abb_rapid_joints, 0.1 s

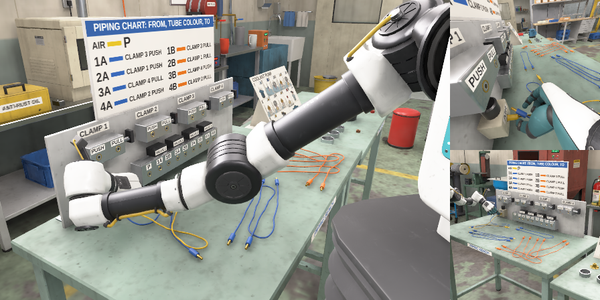R joints 43 18 31 -39 -87 163, 487 -582 70, 28 -60 -75, -91 -41 -1, 14, tips 15 27 124, 15 67 125, 6 44 74, -10 41 66, -22 39 59. Torso joints 389. Base. Camera 374 247 528, -18 -91 -38, -98 20 1
MoveAbsJ [43.2,18.1,30.8,-38.5,-87.2,162.8], vmax, fine, tool0;
g_MoveTo 13.6;
Set_thumb [15.0,26.7,124.3];
Set_index [14.9,67.1,125.4];
Set_middle [6.5,43.5,73.8];
Set_ring [-10.1,40.6,65.7];
Set_little [-21.7,39.3,59.4];
Set_torso [389.3];
Set_base [0.0,0.0,0.0];

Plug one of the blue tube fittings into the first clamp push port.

MoveAbsJ [43.8,18.0,29.1,-38.7,-86.3,163.4], vmax, fine, tool0;
g_MoveTo 13.9;
Set_index [14.6,67.1,125.4];
Set_middle [6.4,42.9,73.5];
Set_ring [-10.1,40.6,65.3];
Set_little [-21.4,39.4,58.8];
Set_base [0.1,0.2,0.0];
